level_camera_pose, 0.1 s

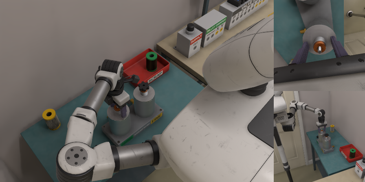R -112 917 651, 0 100 0, 65 0 -76, 60. Base. Camera 1091, -3 78 63, 100 4 0
R472729413500600500565500424060 B500500500

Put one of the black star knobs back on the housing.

hold
